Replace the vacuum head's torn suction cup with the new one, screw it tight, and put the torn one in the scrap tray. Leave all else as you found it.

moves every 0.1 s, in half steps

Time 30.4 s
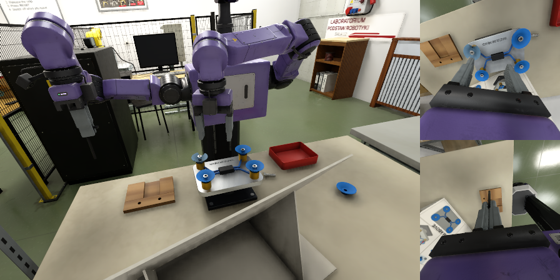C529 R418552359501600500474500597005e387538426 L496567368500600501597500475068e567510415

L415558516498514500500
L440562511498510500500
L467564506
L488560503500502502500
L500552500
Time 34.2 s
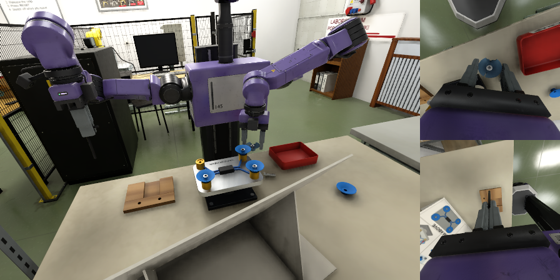C529 R418551359501600500474500597005e387538426 L533596398500600501595501470049e608512422

L515570496e504532482
L502552500e496524483
L498536502
L500524504
L502514500
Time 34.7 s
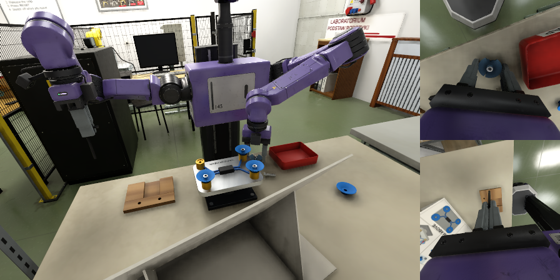C529 R418551359501600500474500597005e387538426 L535608398500600501595500470049e608518419

hold
hold
hold
hold
L500508502500500500519
hold
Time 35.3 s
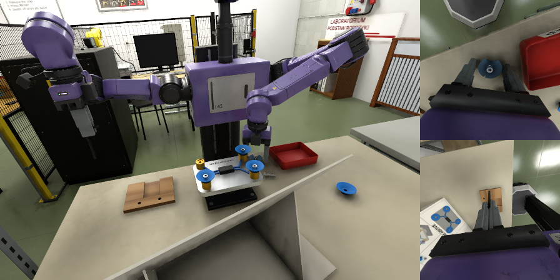C529 R418552359501600500474500597005e387538426 L535609398500600501595500470068e608518419

L500504500
hold
hold
hold
L500484498
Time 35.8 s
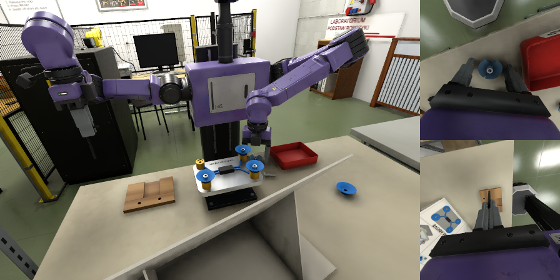C529 R418551359501600500474500597005e387538426 L535609398500600500595500470068e608518419

L500454496
L516428486496500500500e522472531
L540420467492500501500e547478546
L567428450487500505500e564494554
L580444437485500504500e570504555
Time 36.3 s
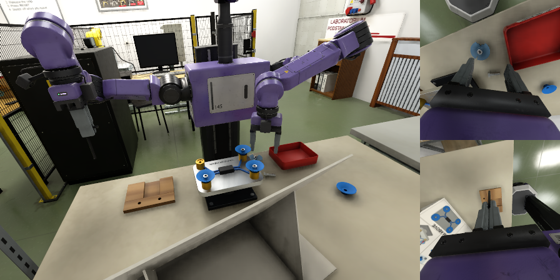C529 R418551359501600500474500597005e387538426 L543594391498600495595500470068e615514426

L588460436485500504500e568516553
L591478434483500504500e563526548
L595490429483500504500e561536546
L598500421481500506500e554542541
L601512415481500506500e550548536
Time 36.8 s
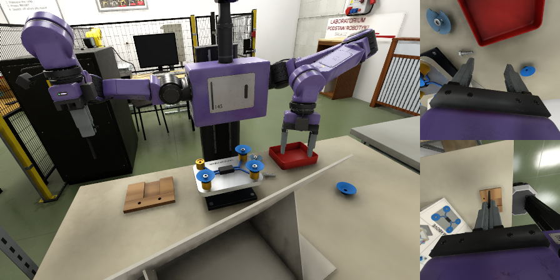C529 R418551359501600500474500597005e387538426 L564590375493598482595501469068e630520437

L601524417479500506500e544550534
L600530419479500504500e537552529
L600532419479500506500
L596528423479500506500
L585524432481498504500
